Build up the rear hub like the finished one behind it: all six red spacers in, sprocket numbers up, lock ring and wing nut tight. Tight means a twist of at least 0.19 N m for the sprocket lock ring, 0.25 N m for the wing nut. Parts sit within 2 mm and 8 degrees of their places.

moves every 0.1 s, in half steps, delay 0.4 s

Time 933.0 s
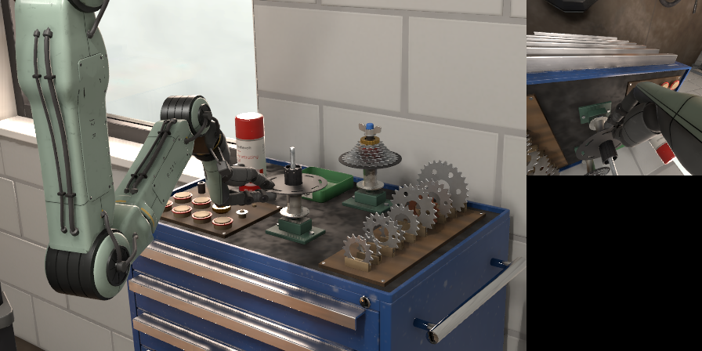C520 R499643630582536545447578533000t508553645i530557649m509568653r486552567e438628524

Rt501499500i500501500m500501499
Rt501498500m500501499
Rt502494501i500505501m499505499r500500501
Rt507487502i500512500m499506498r500498505
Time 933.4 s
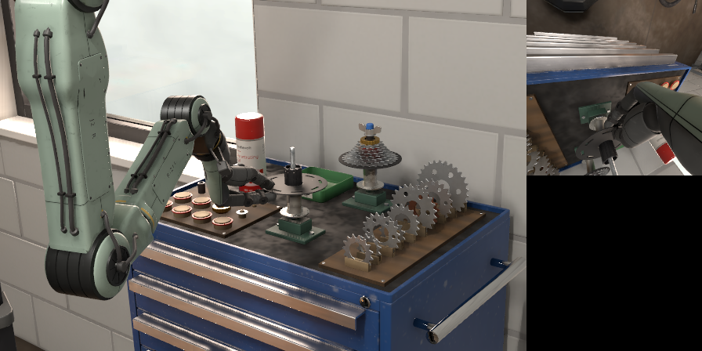C520 R499643630582536545447578533000t508552645i530559649m509569654r486552567e438628524

Rt508485502i500516501m499506498r500499506
Rt507486502i500515500m500506498r500499506
Rt504490501i500510500m500506499r501499506
Rt503495501r501498505
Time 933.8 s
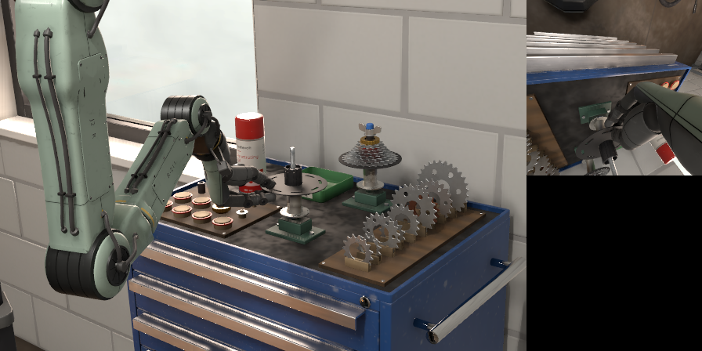C520 R499643630582536545447578533005t511545646i530564650m509574652r486551569e438628524

Rt502499500m500501500r500498504
Rt501501500r500499502
hold
hold
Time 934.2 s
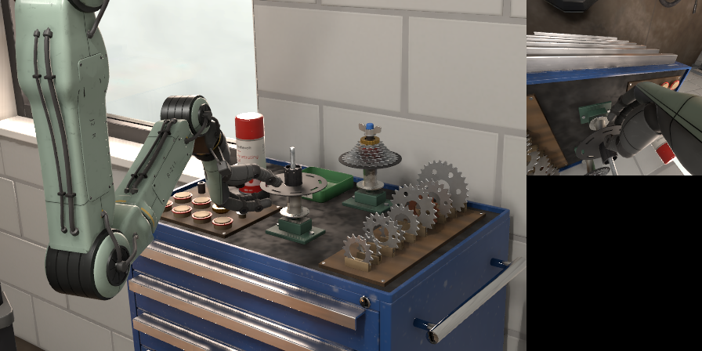C520 R499643630582536545447578533029t518531648i530579650m508580650r486550577e438628524

R489500491
R476498481
R466484472
R462466470
R471442479
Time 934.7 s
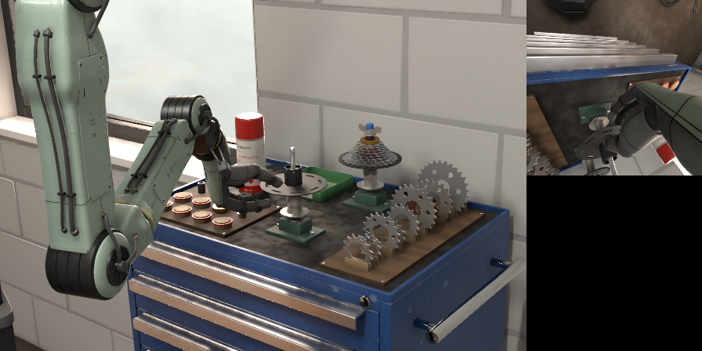C520 R498643629582536545447578533030t519532648i530580650m508581650r487548579e437628523

R485424492
R496416498500502502500
R502420502502506504500
R511438505505516507500
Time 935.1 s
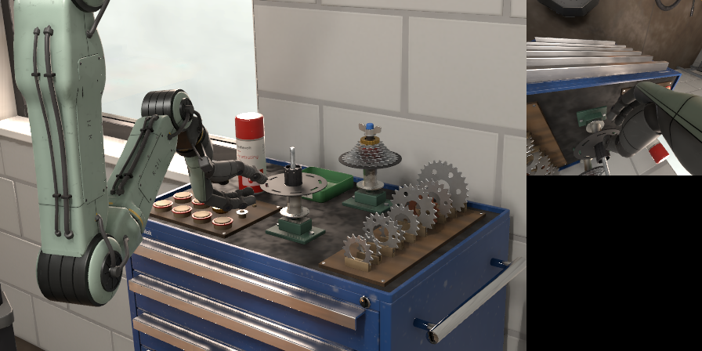C520 R490635623582536545447578533030t519532648i530580650m508581650r487548579e436627519

R519456510509526511500
R524472513510530513500
R526484515510530515500
R526492515512530515500
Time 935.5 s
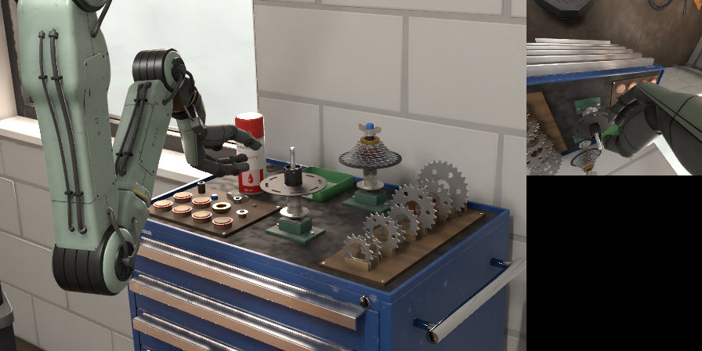C520 R490620623582537543447576536030t519532648i530580650m508581650r487548579e439628527

R526494515512528513500
R524492513510528513500
R524492513510528513500
R528492515512528513500
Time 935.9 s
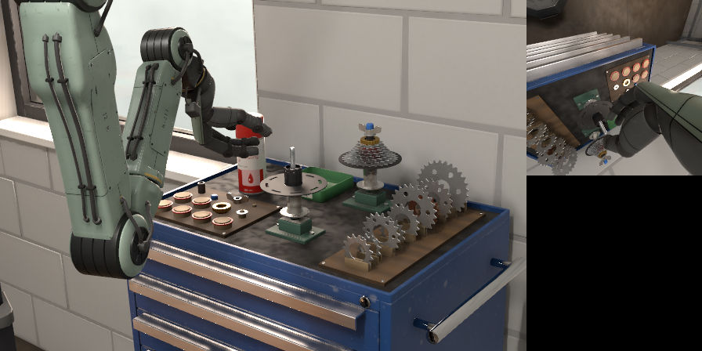C520 R495615625586544527449567554030t519532648i530580650m508581650r487548579e443627539

R530492515512528513500
R528494515512528515500
R528494513512528515500
R528494513512528513500
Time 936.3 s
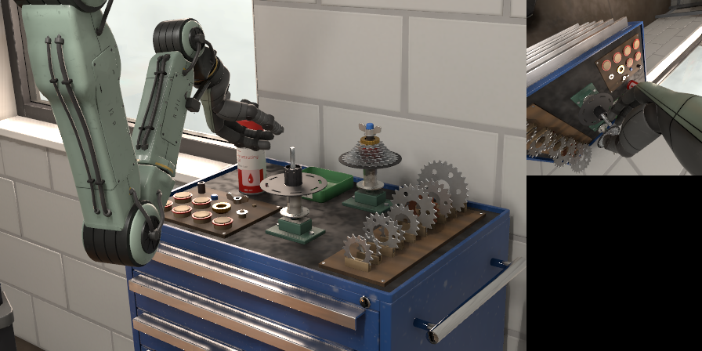C520 R502613628585552510458556571030t519532648i530580650m508581650r487548579e447625548

R528494513511528511500
R528496513511528511500
R528496513514528513500
R530496513514528513500
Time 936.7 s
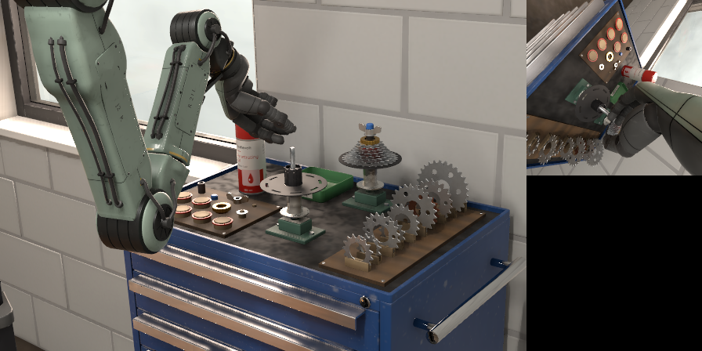C520 R507613630580559498468546583030t519532648i530580650m508581650r487548579e450624554

R530496513513528511500
R528498513515526508500
R528500513515526510500
R528500513515528510500
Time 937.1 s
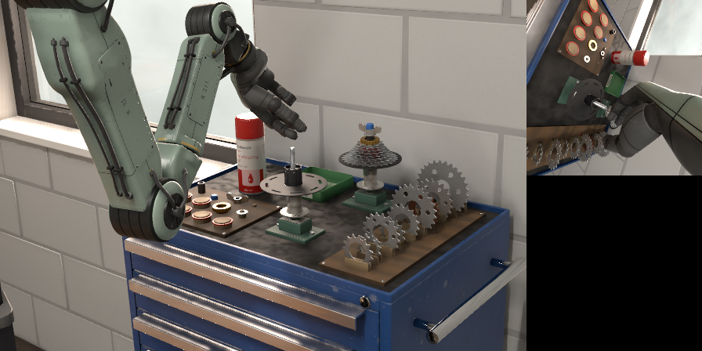C520 R513612633573567487484535592030t519532648i530580650m508581650r487548579e454622560

R528498513515528508500
R529500511513528509500
R529498511513528511500
R529498511515528510500
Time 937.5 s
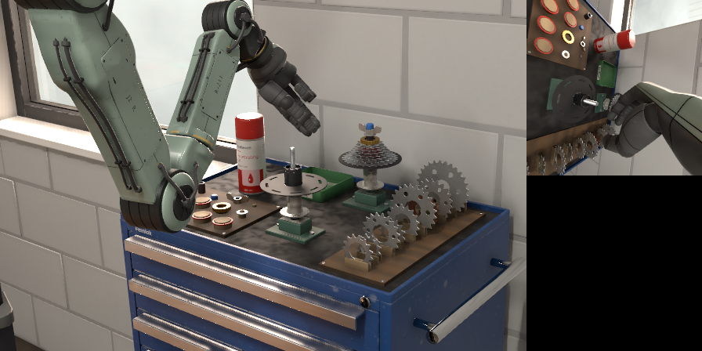C520 R520612635563575480502524597030t519532648i530580650m508581650r487548579e458620564

R529500511515528508500
R529500511515526508500
R530500513517526508500
R530500513517528508500
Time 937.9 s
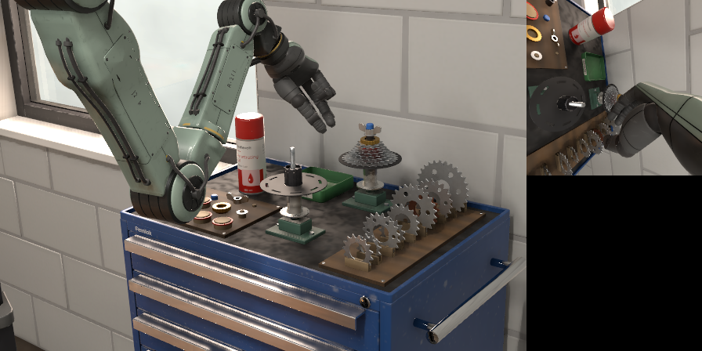C520 R526612638550583475525513596030t519532648i530580650m508581650r487548579e462617568

R529502509515528508500
R531502508517528508500
R531504510517526506500
R529506511517526506500
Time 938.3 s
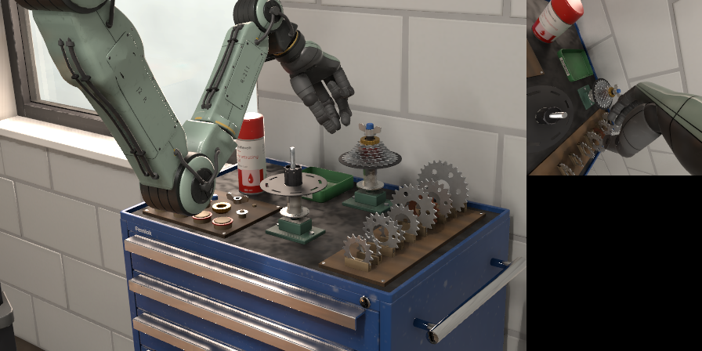C520 R532613640541588476542505590030t519532648i530580650m508581650r487548579e465615570

R529506511519528506500
R529506511519528504500
R529506511517526504500
R529506509519526506500
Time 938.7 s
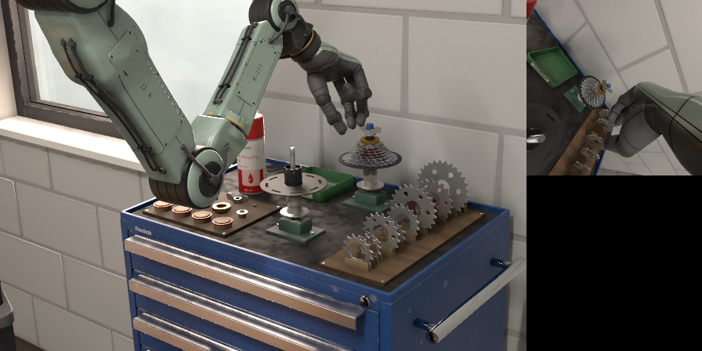C520 R539614643529594480563497578030t519532648i530580650m508581650r487548579e469613572

R529506507519528506500
R531506506519528504500
R531506508517528504500
R529506509517526506500
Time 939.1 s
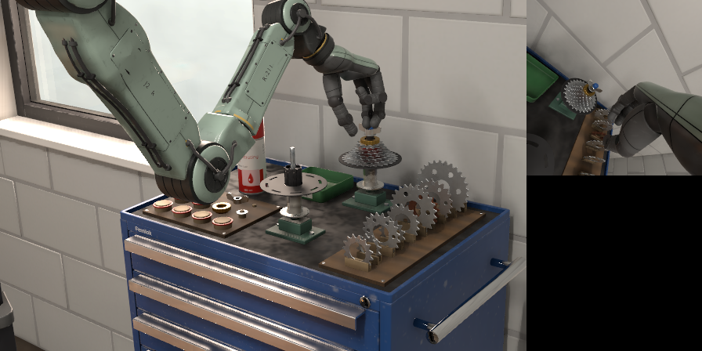C520 R546615646521597488578490561030t519532648i530580650m508581650r487548579e472611573

R527506509519526504500
R527508509519528504500
R529508509519528504500
R529508509520526502500
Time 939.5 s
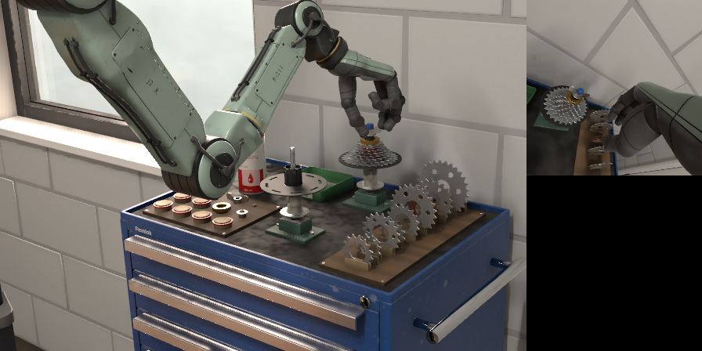C520 R552617648516599496589487544030t519532648i530580650m508581650r487548579e474610574

R529512507520526502500
R529512509520526502500
R527510509520526502500
R527512509520526502500
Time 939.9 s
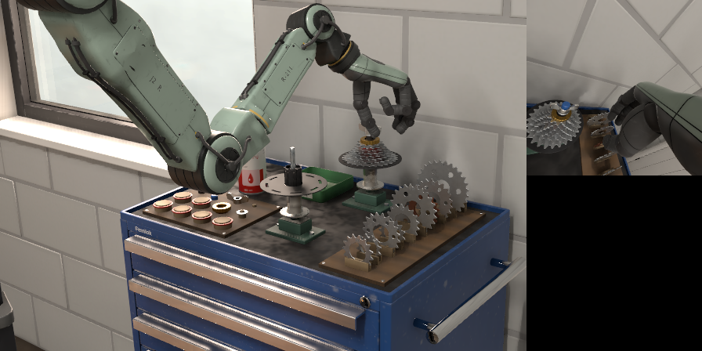C520 R559619650513599510597485519030t519532648i530580650m508581650r487548579e476608576

R527514511520526502500
R529514511520526502500
R527514509520526502500
R527512507520528500500
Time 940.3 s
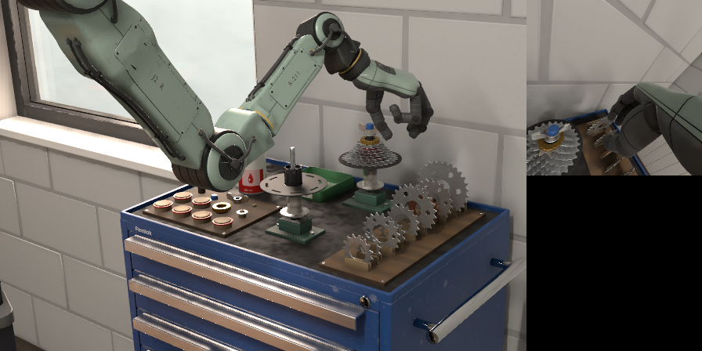C520 R565621652515597521599485499030t519532648i530580650m508581650r487548579e478607576

R529512507520528500500
R527512509520526502500
R525512507518526502500
R523512507516522500500
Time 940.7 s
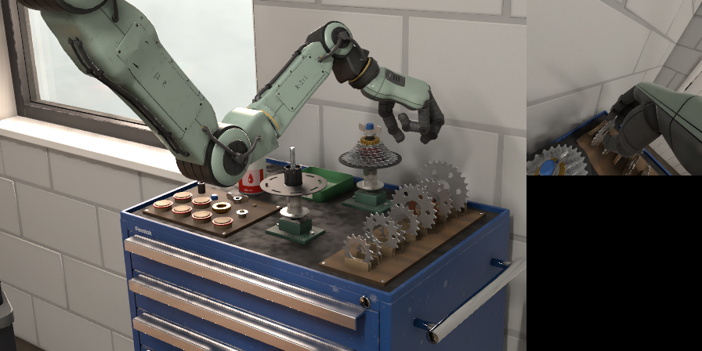C520 R571624655519593532597489477030t519532648i530580650m508581650r487548579e479606577

R517510508514518500500
R513506505512514501500
R508504503508510501500
R504502502504506500500
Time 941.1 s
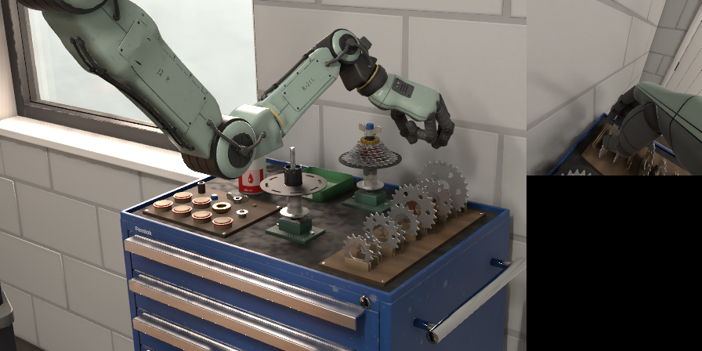C520 R578627657526587541590494456030t519532648i530580650m508581650r487548579e481603579

hold
hold
hold
Rt499491500i499504500m499502499r499500503
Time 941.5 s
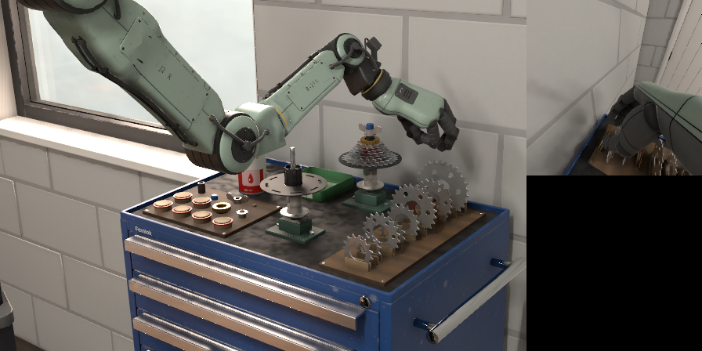C520 R581628658529584545585499447030t519532648i530580650m508581650r487548579e483602581

Ri499505501m499505502
Rt499491501i499505501m499505502r499500503
Rt499491500i499505501m499505502r499500503
Rt499491500i499505501m499505502
Rt499491499i499505500m499505501r499500503
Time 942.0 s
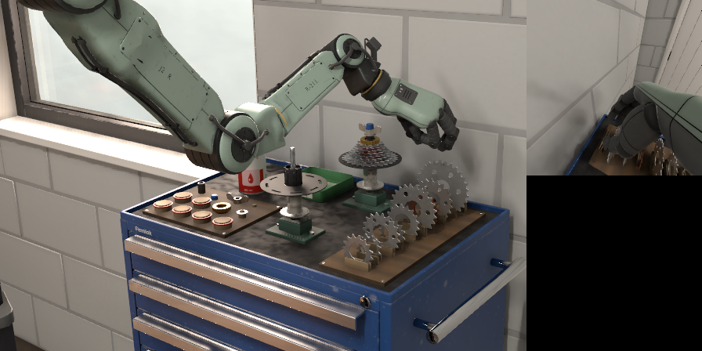C520 R581628658530584545585498447036t519527648i530582650m508582650r486548581e483602581

Rt499494500i500505500m499505501r499501503
Ri500505500m499505501r500501503
Ri500505500m500505501r500501503
Ri500505500m500505501r500501503
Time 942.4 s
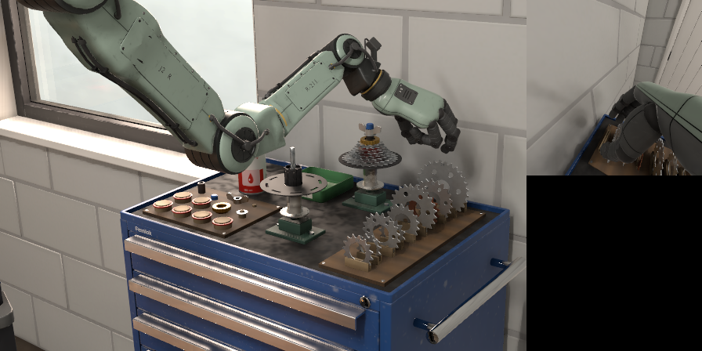C520 R581628658530584545585498447054t517516649i528589651m507589653r485548585e483602581

Ri500505500m500505501r500501503
Ri500505500m500505501r500501503
Ri500505500m500505500
Rt501497500i500506500m500504500r500501502
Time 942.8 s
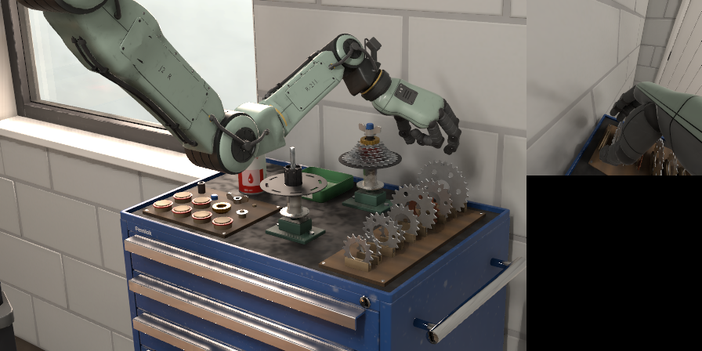C520 R581628658530584545585498447065t516511649i528595651m506595654r484549589e483602581

Rt501490501i500512500m500509499r501503515
Rt502482500i499517499m500516497r501521540
Rt503481499i499515499m499519496r500550549
Rt502487498i499510498m499515496r499564533
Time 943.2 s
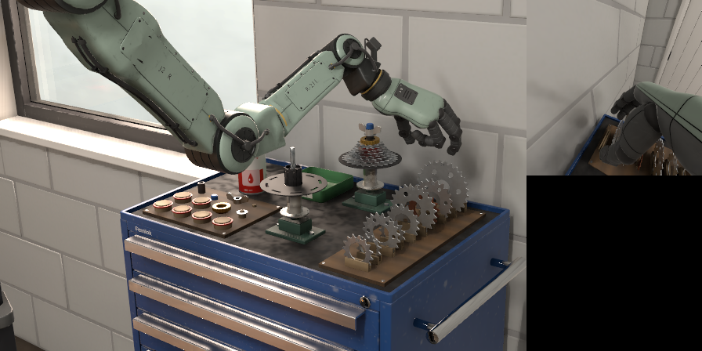C520 R581628658530584545585498447073t516510649i528603651m506602655r484550592e483602581

Ri500505499r499546511
Rm500503499r499526500
Ri500503499r500512499
Rt501498499i500505498m500505499r500505499
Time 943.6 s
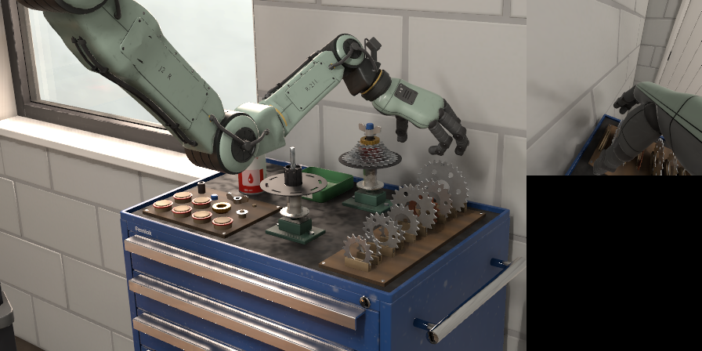C520 R581628658530584545585498447112t519490648i528622650m505621651r485587643e483602581

Rt501500500i502502499m501505499r499505499
Rt502503500i503502499m501505499r498505499
Rt501505501i503502499m500505499r498505498
Rt501506501m500505499r499505498
